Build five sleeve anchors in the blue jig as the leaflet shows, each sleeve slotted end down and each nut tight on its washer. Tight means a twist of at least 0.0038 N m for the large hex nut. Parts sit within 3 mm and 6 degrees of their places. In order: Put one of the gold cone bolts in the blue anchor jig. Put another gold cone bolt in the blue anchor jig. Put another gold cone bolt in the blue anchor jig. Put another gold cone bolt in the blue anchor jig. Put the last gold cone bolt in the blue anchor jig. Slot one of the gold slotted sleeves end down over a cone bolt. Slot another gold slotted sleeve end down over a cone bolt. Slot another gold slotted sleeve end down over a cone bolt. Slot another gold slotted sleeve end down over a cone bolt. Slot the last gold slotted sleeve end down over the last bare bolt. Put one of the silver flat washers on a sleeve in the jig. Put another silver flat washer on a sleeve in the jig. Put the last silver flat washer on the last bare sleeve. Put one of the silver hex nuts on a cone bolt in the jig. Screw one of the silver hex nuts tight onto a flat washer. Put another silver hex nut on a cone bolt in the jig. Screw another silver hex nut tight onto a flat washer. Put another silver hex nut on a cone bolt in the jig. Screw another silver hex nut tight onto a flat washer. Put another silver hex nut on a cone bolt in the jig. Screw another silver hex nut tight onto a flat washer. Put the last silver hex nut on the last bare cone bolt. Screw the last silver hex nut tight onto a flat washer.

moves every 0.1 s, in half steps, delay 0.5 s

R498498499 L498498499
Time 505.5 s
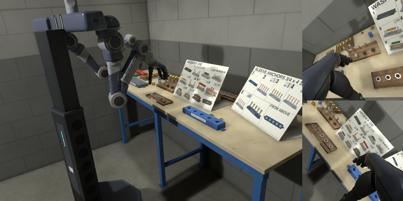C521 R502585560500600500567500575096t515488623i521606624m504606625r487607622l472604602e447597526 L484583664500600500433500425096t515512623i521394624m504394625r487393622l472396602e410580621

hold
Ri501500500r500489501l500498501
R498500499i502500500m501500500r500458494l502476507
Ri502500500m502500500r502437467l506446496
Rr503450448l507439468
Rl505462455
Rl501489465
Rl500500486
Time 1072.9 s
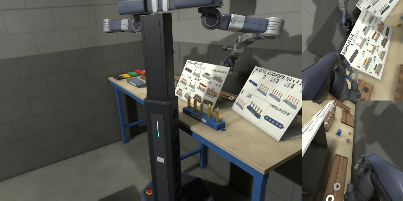C521 R629601627492600495479503598024t517520606i517574608m507544574r490541566l479539559e648524530 L526571665500600500402500520016t517475607i517432608m506456567r490458560l478460554e429507650

R501570496504488493500e487532524
R503560493504490493500e488526519
R502548491503492493500
R500534492501494494500e493516512
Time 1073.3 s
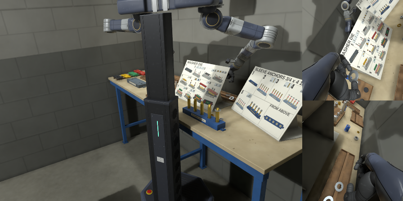C521 R631621629493600498466500594024t517520606i517574608m507544574r490541566l479539559e646535537 L526571665500600500402500520016t517475607i517432608m506456567r490458560l478460554e429506650

R499518494
R500506498
hold
R500498498500498500500
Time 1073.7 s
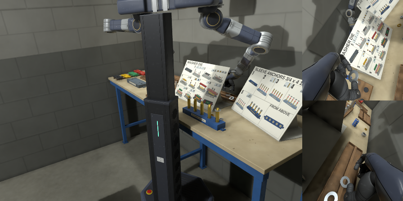C521 R632638628499600500457500590024t517520606i517574608m507544574r490541566l479539559e642544542 L526571665500600500402500520016t517475607i517432608m506456567r490458560l478460554e429506650

hold
hold
R500500498
R499502496
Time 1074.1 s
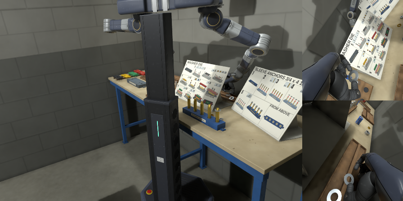C521 R632640628500600500456500590024t517520606i517574608m507544574r490541566l479539559e642545543 L526571665500600500402500520016t517475607i517432608m506456567r490458560l478460554e429506650

R499504496
R501506498
R501508498
R501508498
R501508498
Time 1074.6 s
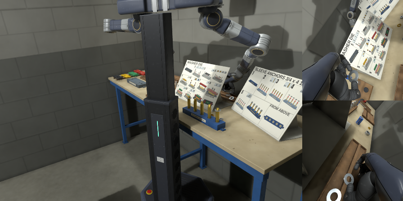C521 R632641628500600500455500589024t517520606i517574608m507544574r490541566l479539559e642545543 L526571665500600500402500520016t517475607i517432608m506456567r490458560l478460554e429506650

R500508498
R500508498
R500508498
R500506498e501500504
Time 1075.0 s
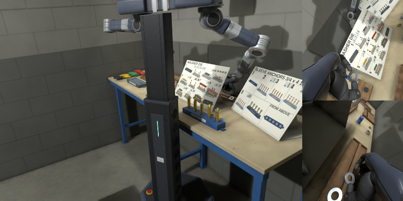C521 R632642628500600500455500589024t517520606i517574608m507544574r490541566l479539559e641546543 L526571665500600500402500520016t517475607i517432608m506456567r490458560l478460554e429506650

R500504498
R500502498
hold
hold
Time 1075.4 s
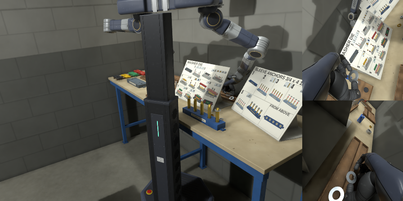C521 R632644628500600500455500589024t517520606i517574608m507544574r490541566l479539559e640548544 L526571665500600500402500520016t517475607i517432608m506456567r490458560l478460554e429506650

R500502498t500504500i500496500
hold
Rt500504501i500496501
Rt500503500i500496501
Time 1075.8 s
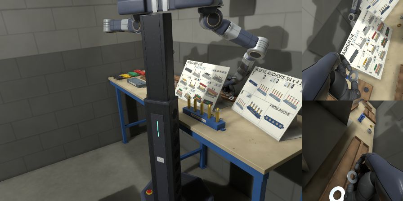C521 R632645628500600500455500589024t517520606i517574607m507544574r490541566l479539559e640548544 L526571665500600500402500520016t517475607i517432608m506456567r490458560l478460554e429507650

Ri500496501
Rt500502500i500495501
Rt500499500i500499500
Rt500502499i500498499m500500499r500500498l500501499
R501502496i500497499m500500497r500500497l501500497
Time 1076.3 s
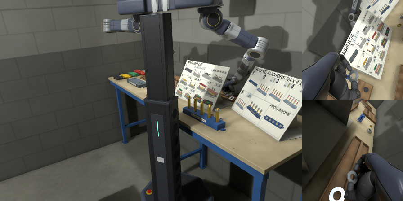C521 R632645628500600500455500589017t517524607i517570607m507544574r490541566l479539559e640548544 L526571665500600500402500520016t517475607i517432608m506456567r490458560l478460554e429507650

Rt500504499i500496499l501500497
Rm500500497r500500497l501500497
Ri501496499m500500497r500500497
Rm500500497l500501498
Rm500500497r500501497l500501498
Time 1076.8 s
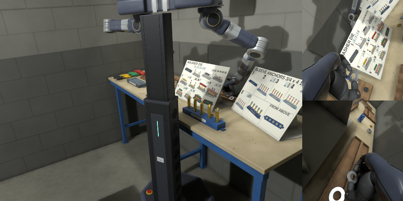C521 R632645628500600500455500589016t517524606i517568607m507544572r490541564l479539558e640548544 L526571665500600500402500520016t517475607i517432608m506456567r490458560l478460554e429507650

hold
R501500498m500500497r500501498l500501499
hold
R500498498
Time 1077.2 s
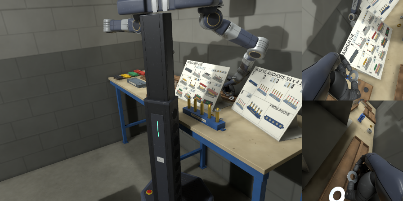C521 R632645628500600500455500589016t517525607i517568607m507544569r490541561l479539555e640548544 L526571665500600500402500520016t517475607i517432608m506456567r490458560l478460554e429507650

R500496498
R500496498
R500496498
R500496498
R498496499
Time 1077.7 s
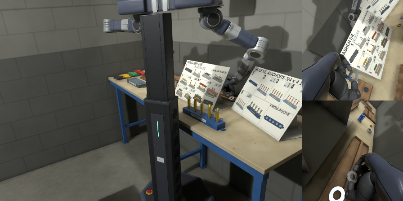C521 R632645628500600500455500589016t517525607i518568607m507544565r490542558l479541553e640548544 L526571665500600500402500520016t517475607i517432608m506456567r490458560l478460554e429507650

R498496499
hold
hold
hold
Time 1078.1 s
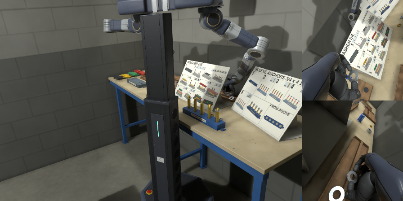C521 R633645628500600500455500589016t517525607i518568607m507544565r490542558l479541553e640548544 L526571665500600500402500520016t517475607i517432608m506456567r490458560l478460554e429507650

hold
hold
hold
R500498500
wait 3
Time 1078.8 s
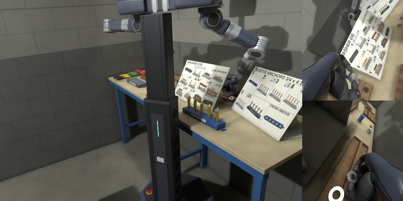C521 R632644628500600500455500589016t517525607i518568607m507544565r490542558l479541553e640548544 L526571665500600500402500520016t517475607i517432608m506456567r490458560l478460554e429507650

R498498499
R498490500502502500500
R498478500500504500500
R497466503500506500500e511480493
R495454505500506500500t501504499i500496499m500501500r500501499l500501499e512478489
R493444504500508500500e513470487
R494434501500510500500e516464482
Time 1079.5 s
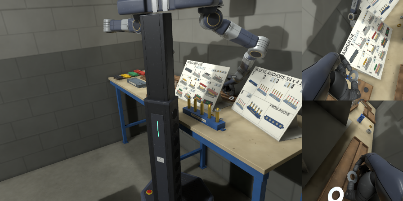C521 R632644628500600500455500589016t517525607i518568607m507544565r490542558l479541553e640548544 L526571665500600500402500520016t517475607i517432608m506456567r490458560l478460554e429507650

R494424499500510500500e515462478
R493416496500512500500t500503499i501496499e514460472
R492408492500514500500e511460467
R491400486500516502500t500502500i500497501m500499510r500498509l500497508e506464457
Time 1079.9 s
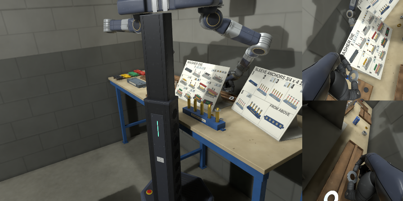C521 R632636629500600500459500591016t517525607i517568608m507544565r490542558l479541552e642543542 L526571665500600500402500520016t517475607i517432608m506456567r490458560l478460554e429507650

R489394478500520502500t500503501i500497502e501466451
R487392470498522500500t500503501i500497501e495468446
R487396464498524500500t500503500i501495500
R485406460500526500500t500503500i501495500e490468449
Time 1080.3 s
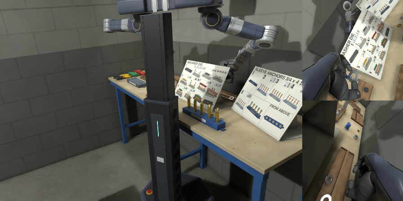C521 R630618629500600500467500595010t518529606i518563606m507545565r490542558l478542552e646534536 L526571665500600500402500520016t517475607i517432608m506456567r490458560l478460554e429506650

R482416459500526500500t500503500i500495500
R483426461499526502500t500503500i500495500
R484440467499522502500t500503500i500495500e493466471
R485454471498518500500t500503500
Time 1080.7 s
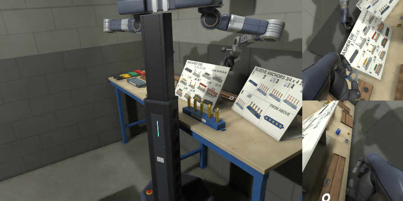C521 R628595624500600500482500598004t518532606i518560608m507543574r490540566l478539560e646526525 L526571665500600500402500520016t517475607i517432608m506456567r490458560l478460554e429506650

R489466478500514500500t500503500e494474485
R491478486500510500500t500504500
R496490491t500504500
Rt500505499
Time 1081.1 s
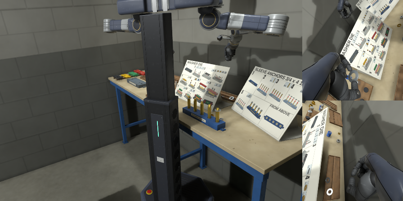C521 R625577615500600500502500600000t518536606i519553608m507544574r490541566l478539560e643519514 L526571665500600500402500520016t517475607i517432608m506456567r490458560l478460554e429507650

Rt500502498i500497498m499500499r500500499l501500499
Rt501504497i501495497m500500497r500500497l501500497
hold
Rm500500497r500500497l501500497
